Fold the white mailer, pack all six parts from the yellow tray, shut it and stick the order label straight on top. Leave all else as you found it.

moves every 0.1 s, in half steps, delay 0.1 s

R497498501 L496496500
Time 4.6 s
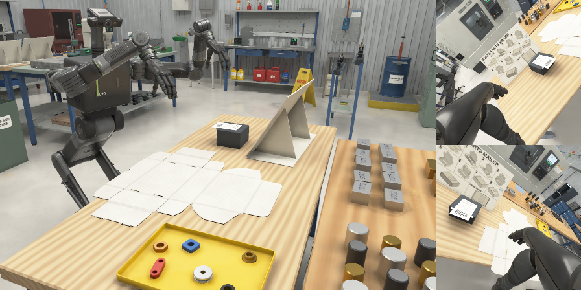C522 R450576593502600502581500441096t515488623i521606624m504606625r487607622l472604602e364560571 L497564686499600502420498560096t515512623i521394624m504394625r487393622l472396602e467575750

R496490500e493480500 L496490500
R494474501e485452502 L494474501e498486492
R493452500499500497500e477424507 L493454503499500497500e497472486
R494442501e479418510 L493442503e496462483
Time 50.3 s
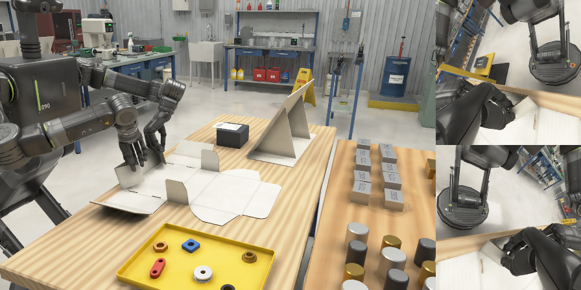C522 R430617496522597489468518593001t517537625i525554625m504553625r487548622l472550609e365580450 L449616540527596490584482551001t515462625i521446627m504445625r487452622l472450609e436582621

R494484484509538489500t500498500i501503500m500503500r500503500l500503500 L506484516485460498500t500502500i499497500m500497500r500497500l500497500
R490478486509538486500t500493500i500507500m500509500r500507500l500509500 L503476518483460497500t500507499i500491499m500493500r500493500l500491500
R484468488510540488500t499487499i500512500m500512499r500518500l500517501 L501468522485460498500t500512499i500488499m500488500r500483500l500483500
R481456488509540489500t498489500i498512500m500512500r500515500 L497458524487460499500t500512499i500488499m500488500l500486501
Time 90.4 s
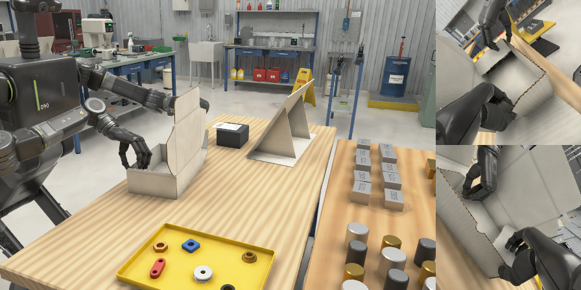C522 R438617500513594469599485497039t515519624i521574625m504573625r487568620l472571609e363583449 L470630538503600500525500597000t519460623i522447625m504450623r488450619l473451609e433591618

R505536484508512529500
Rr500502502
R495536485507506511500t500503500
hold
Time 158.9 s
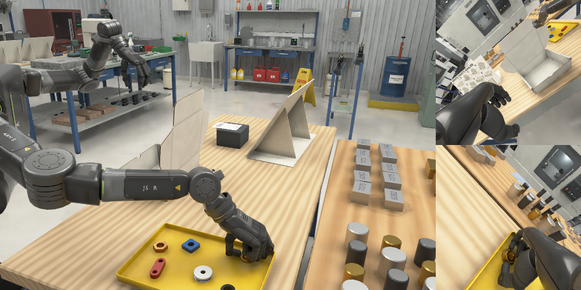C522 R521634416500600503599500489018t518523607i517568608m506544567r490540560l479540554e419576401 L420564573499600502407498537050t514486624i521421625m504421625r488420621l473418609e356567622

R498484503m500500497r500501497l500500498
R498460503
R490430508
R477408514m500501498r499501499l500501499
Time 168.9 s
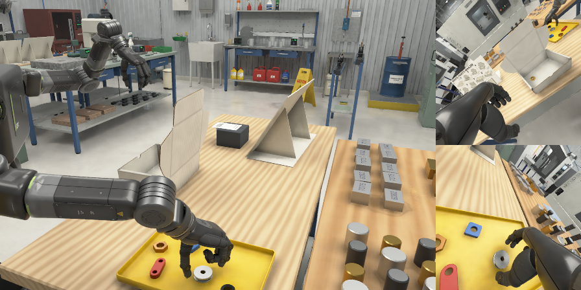C522 R492628400498600502583500556058t515511625i524585626m506583626r490540566l479539559e400569379 L421564573499600502407498537050t514486624i521421625m504421625r488420621l473418609e356567622

R497514501i500499500
R497504501t500506499i500498500m500496499r500500499l500500499
Rt500498500i500500499m500499500r500500501l501500500
Rt500505499i500496499m500496499r500500499
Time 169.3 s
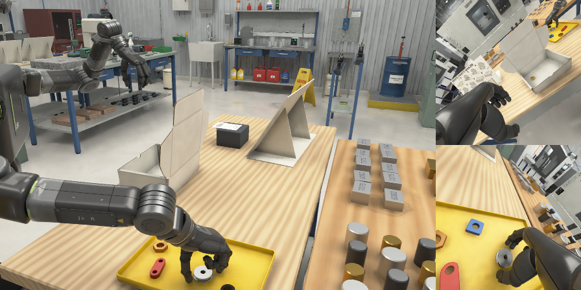C522 R492630399498600502583500556054t515512625i524582625m506580625r490540566l479539559e400570379 L420564573499600502407498537050t514486624i521421625m504421625r488420621l473418609e356567622

Rt500502500i500498500m500497500r500500501l500500501
Rt500504500i500495501m500495500
Rt500504500i500495500m500496500
Rt500504500i500495500m500495500
Rt500504500i500495500m500495500
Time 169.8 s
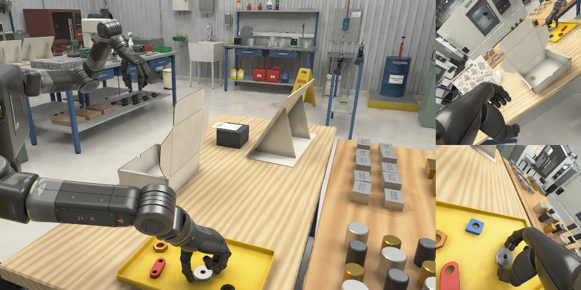C522 R492630399498600502583500556043t515517624i524576625m506575625r490540566l479539560e400570379 L420564573499600502407498537050t514486624i521421625m504421625r488420621l473418609e356567622

Rt499504500i500495500m500495500
Rt499504500i500495500m500495500
Rt500499500i500498500m500501500
Rt501506499i499498499m500498499r500500499l500500499
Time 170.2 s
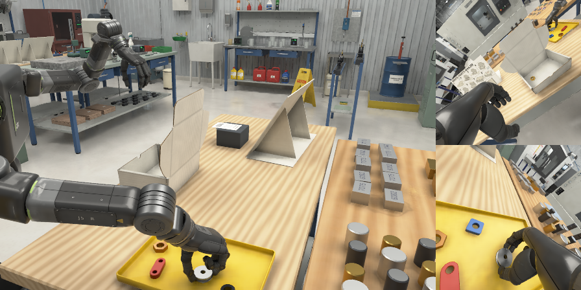C522 R492630399498600502583500556037t515519625i524571626m506570626r490540566l479539560e400570379 L420564573499600502407498537050t514486624i521421625m504421625r488420621l473418609e356567622

Rt501513498i499495499m500495498r500500497l501500497
Rt501517497i499493499m500493498
Rm500493498r500500497l501501497
Rt501515497i499491498m500492498r500500497l501500497
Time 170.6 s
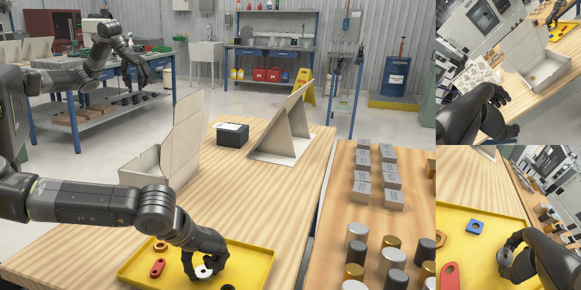C522 R492630399498600502583500556032t515523624i524571626m506569625r490540563l479539557e400570379 L421564573499600502407498537050t514486624i521421625m504421625r488420621l473418609e356567622

Ri499490498r500500497l500500498
Rr500500497l500500498
Rt501515496r500500497l500500498
R497496501
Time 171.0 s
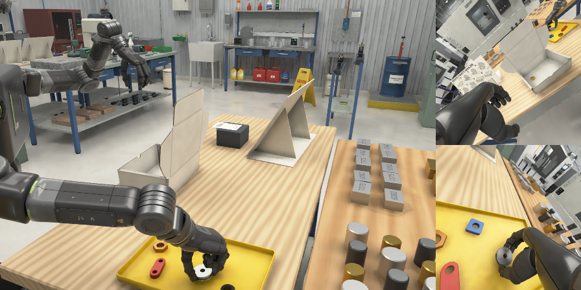C522 R492630399498600502583500556030t515523624i524570625m506567624r490540559l479540554e400570379 L420564573499600502407498537050t514486624i521421625m504421625r488420621l473418609e356567622

Rt502516497i499490498m500494499r500501498l500501498
hold
hold
Rt502516496r499501499l500501499
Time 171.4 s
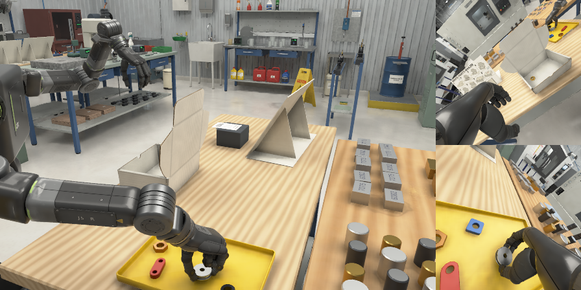C522 R492630399498600502583500556030t515523625i524570626m507567625r490541558l479540552e400570379 L420564573499600502407498537050t514486624i521421625m504421625r488420621l473418609e356567622

R497490501
R496470502
R493444503r500501499
R486418508
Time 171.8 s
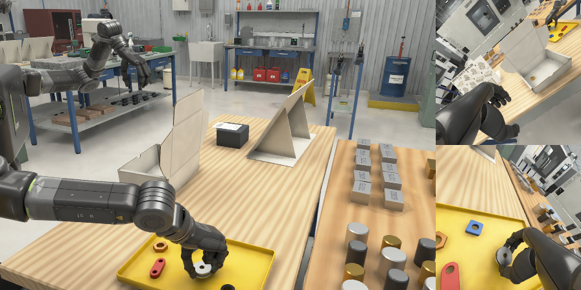C522 R492625399498600502583500556030t515523624i524570626m507567625r490542557l478541551e399568378 L421564573499600502407498537050t514486624i521421625m504421625r488420621l473418609e356567622

R473402513
R453396525
R434404534
R417422542
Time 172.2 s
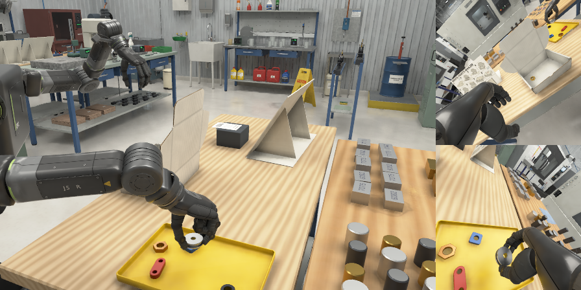C522 R484607403499600502583500556030t515523624i524570626m507567625r490542556l478541551e391562373 L420564573499600502407498537050t514486624i521421625m504421625r488420621l473418609e356567622

R405436549
R400444553
R400446557
R401450558
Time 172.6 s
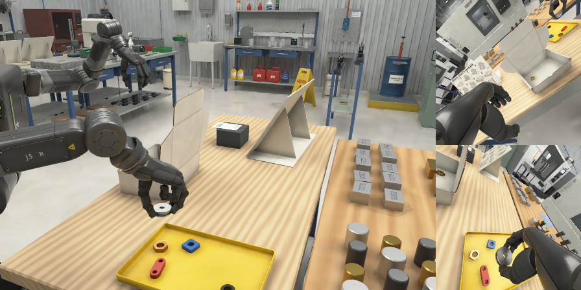C522 R465595413499600502583500556030t515523624i524570626m507567625r490542556l478541551e377555367 L420564573499600502407498537050t514486624i521421625m504421625r488420621l473418609e356567622

R403452564e443484485
R410458571e459494490
R422466586
R441480600
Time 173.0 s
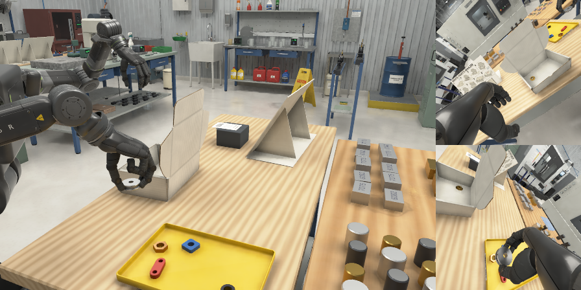C522 R448587426499600502583499556030t515523624i524570626m507567625r490542556l478541551e368553364 L420563573499600502407499537050t514486624i521421625m504421625r488420621l473418609e356567622

R459492616
R481504623502502501500
R495514624
R505520624
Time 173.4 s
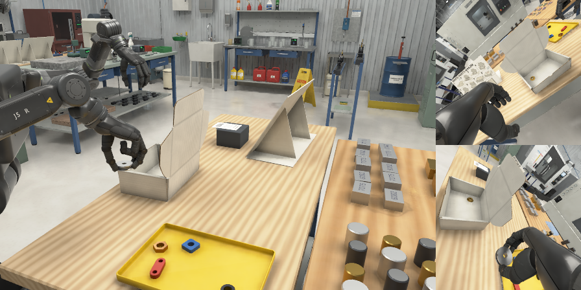C522 R442587446499600502583500555030t515523624i524570626m507567625r490542556l478541551e377555366 L420563573499600502407499537050t514486624i521421625m504421625r488420621l473418609e356567622

R507522623
R508522621e617536574
R507522620e611532587
R507520620e602528593
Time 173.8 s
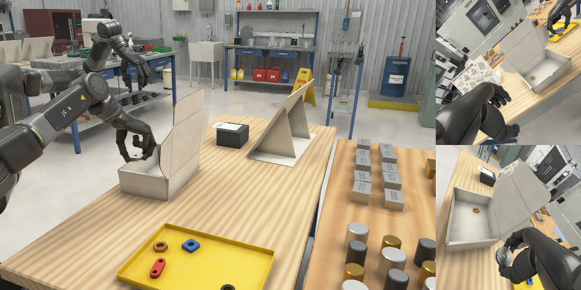C522 R444593472498600503583500555030t515523624i524570626m507567625r490542556l478541551e405564382 L420564573499600502407498537050t514486624i521421625m504421625r488420621l473418609e356567622

R507520620e593528599
R508522619e583524605
R505524619t503515497m499494498r500501499
R504522621
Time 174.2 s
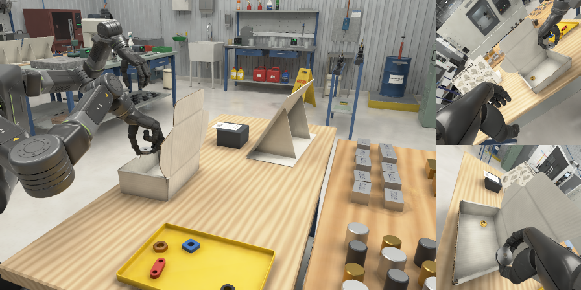C522 R446597496498600502583500555030t515523624i524570626m506567625r490542556l478541551e422569403 L420564573499600502407498537050t514486624i521421625m504421625r488420621l473418609e356567622

R505524619
R505530615
R504540609500502500500
R503558596
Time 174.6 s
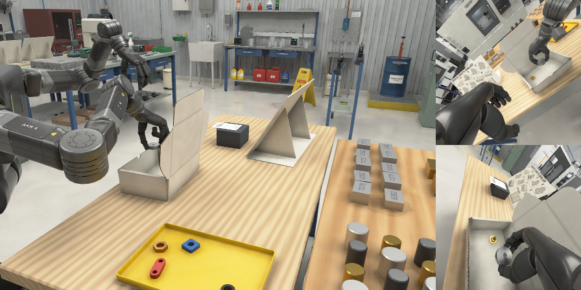C522 R447604519498600502584500555030t516523624i524570626m506566625r490543556l478541551e430574425 L420564573499600502407498537050t514486624i521421625m504421625r488420621l473418609e356567622

R505578579e506536570
R505596553e495542542
R503596528t501516496e490546520
R499588509e488544504
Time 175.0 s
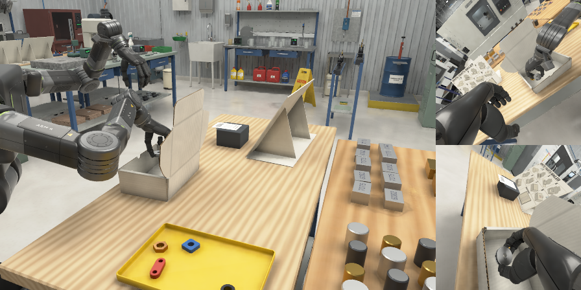C522 R448621532498600502584501555030t516523624i524570626m506566625r490543556l478541551e430581436 L420564573499600502407499537050t514486624i521421625m504421625r488420621l473418609e356567622

R498566499t500511498i499493499m500497499
R498536496t500503500i500498500m500499500
Rt500499500i500501500m500501500
Rt501499500i500501500m500501500
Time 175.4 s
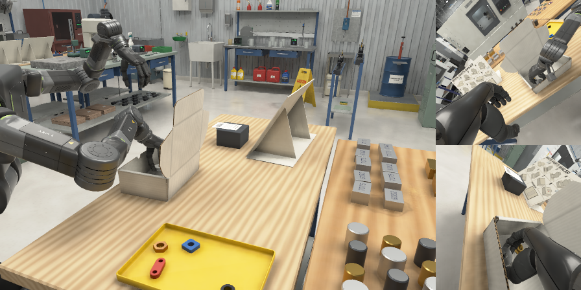C522 R448630532498600502584500555032t516522625i524571626m506567625r490543556l478541551e429586435 L420564573499600502407499537050t514486624i521421625m504421625r488420621l473418609e356567622

Rt501499500i500502500m500502500
Rt500498500i500502500m500503500
Rt500495500i500505500m500507500r500499502l500499502
Rt499497500i500503500r500498504l500499503
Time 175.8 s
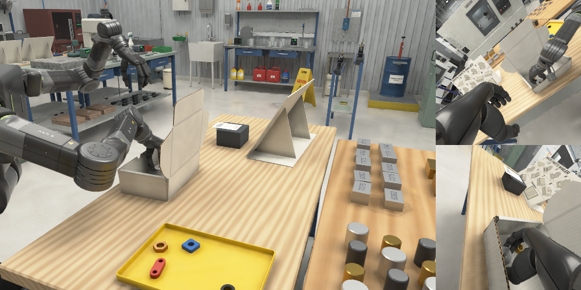C522 R448630532498600502584500555039t516519625i524575626m506571625r490543556l478541551e429586435 L420564573499600502407499537050t514486624i521421625m504421625r488420621l473418609e356567622

Rt499499500r500499503
Ri499499500r500499506l501499505
R499490497
R499462497m501500500r500500504l500500503
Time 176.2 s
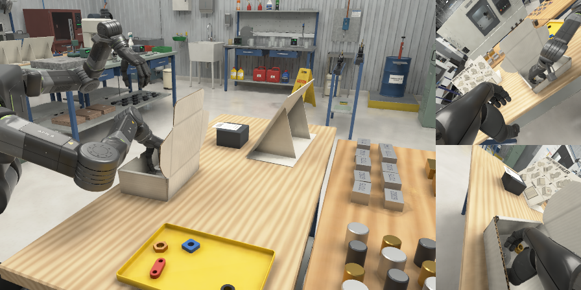C522 R448629532498600502584500555042t516518625i524576626m506575625r490541563l479539557e429586435 L420564573499600502407499537050t514486624i521421625m504421625r488420621l473418609e356567622

R499428494r500500502l500500502
R498398489r500500502
R498386480e514440492
R497378463r500499501l501500501
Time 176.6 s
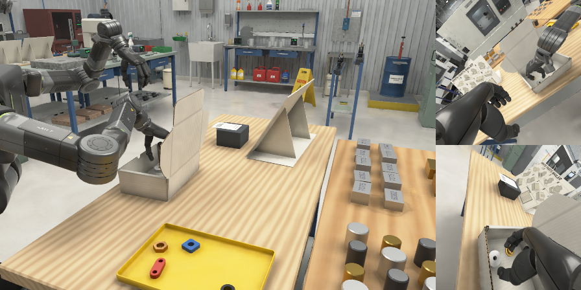C522 R448612530498600503584500555042t516518625i523575626m507575625r490541565l478539559e431578435 L420564573499600502407499537050t514486624i521421625m504421625r488420621l473418609e356567622

R497382448500502500500
R497388434
R498396425500502500500
R496402417
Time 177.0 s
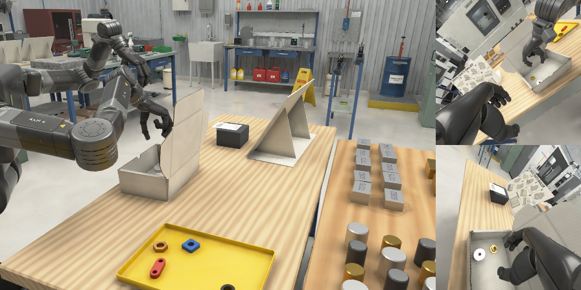C522 R447591519499600503584499554042t516518625i523575626m507575625r490540566l479539559e432567426 L420564573499600502407499537050t514486624i521421625m504421625r488420621l473418609e356567622

R495406414499502502500
R495406411e482448439
R497406411500502500500
R497406411500504500500
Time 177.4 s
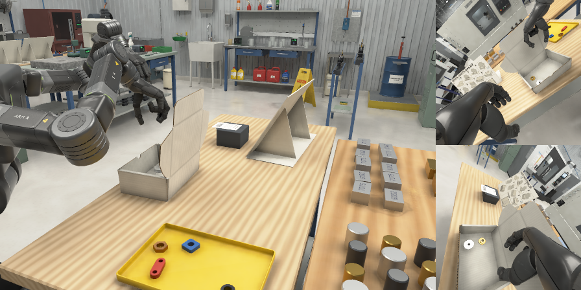C522 R447573502499600503585500553042t516518625i523575626m507575625r490540566l479539559e428558414 L420564573499600502407499537050t514486624i521421625m504421625r488420621l473418609e356567622

R499412407
R508426401
R519446391500502500500
R534478387
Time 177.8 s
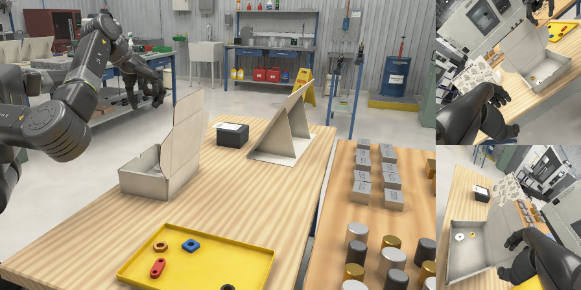C522 R449558483499600503586500551042t516518625i523575626m507575625r490540566l479539559e422553402 L420564573499600502407499537050t514486624i521421625m504421625r488420621l473418609e356567622

R546506387498504499500
R554534392
R557548399
R557556403500502500500
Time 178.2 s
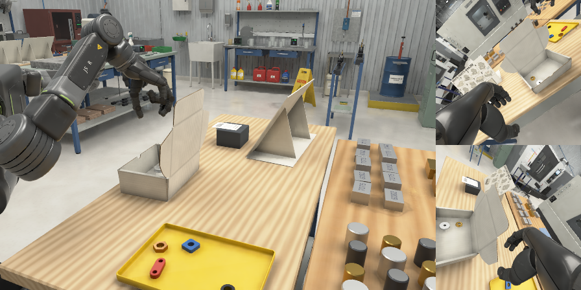C522 R459563462499600502587500550042t516518625i523575626m507575625r490540566l479539559e412558388 L420564573499600502407499537050t514486624i521421625m504421625r488420621l473418609e356567622

R557556403500504500500
R558554404e450508456
R558556404
R555554405
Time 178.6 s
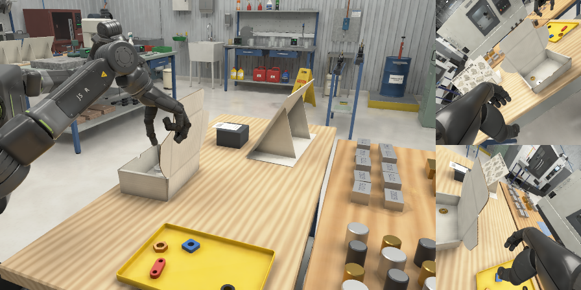C522 R471574443498600503588500548042t516518625i523575626m507575625r490540566l479539559e402560380 L420564573499600502407498537050t514486624i521421625m504421625r488420621l473418609e356568622

R555554405500502500500
R558554402500504500500
R559554403
R557554403499504497500
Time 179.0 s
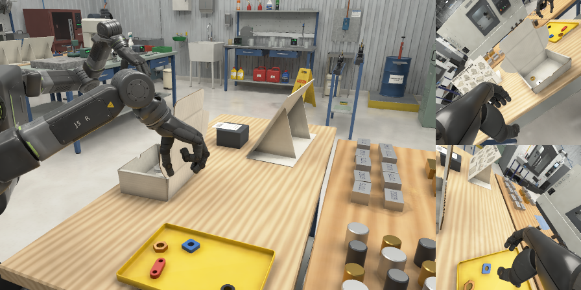C522 R483585424498600503588501547042t516518625i523575626m507575625r490540566l479539559e399562377 L420563573499600502407499537050t514486624i521421625m504421625r488420621l473418609e356567622

R557552403
R555552405
R557554406498502499500
R559558410
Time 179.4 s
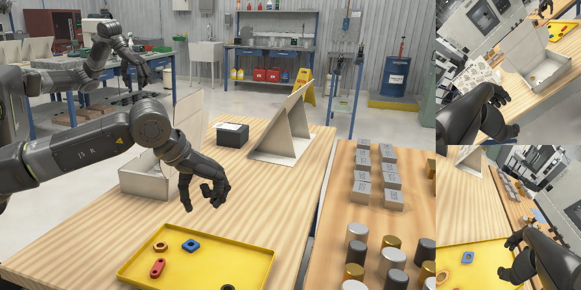C522 R495597405498600503589500546042t516518625i523575626m507575625r490540566l479539559e402565380 L420564573499600502407499537050t514486624i521421625m504421625r488420621l473418609e356567622

R557562413498502499500
R548576424498502499500
R535580444
R519556470498502499500
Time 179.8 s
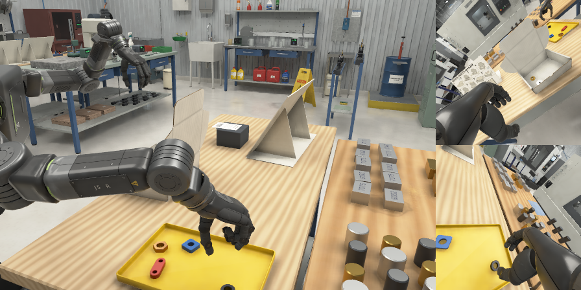C522 R505611389498600503589500545042t515518625i523575626m507575625r490540566l479539559e412569389 L421564573499600502407498537050t514486624i521421625m504421625r488420621l473418609e356568622

hold
hold
hold
R499502502
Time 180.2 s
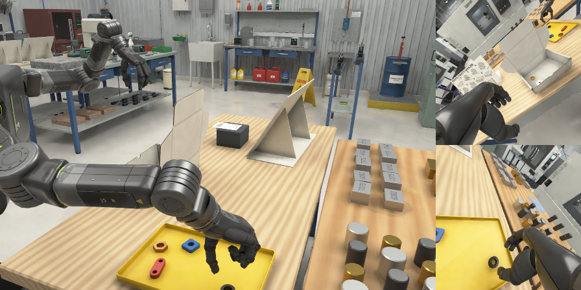C522 R506614388499600503590500544042t515518625i523575626m507575625r490540566l479539559e413569391 L420563573499600502407499537050t514486624i521421625m504421625r488420621l473418609e356567622

R499536502
R499570502
R496580502
R497562501
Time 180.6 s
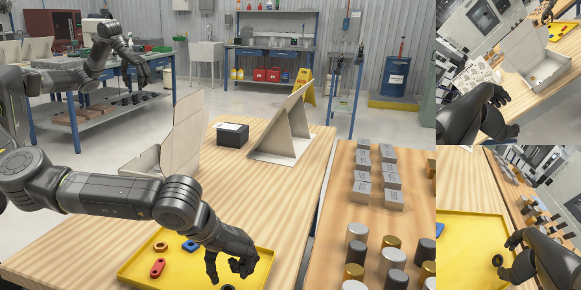C522 R506625388498600502590500544042t515518625i523575626m507575625r490540566l479539559e414574393 L421564573499600502407498537050t514486624i521421625m504421625r488420621l473418609e356568622

R497532501
hold
hold
Rt500504500i500495500m500497500
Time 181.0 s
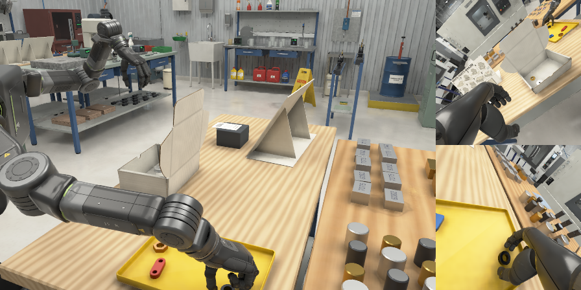C522 R506630388499600503590500544042t515518625i523575626m507575625r490540566l479539559e414575394 L420564573499600502407498537050t514486624i521421625m504421625r488420621l473418609e356567622

Rt500506500i500493500m500495500
R497498501t499506500i500493500m500495500
Rt499506500i500493500m500495500
Rt500505500i500493500m500495500
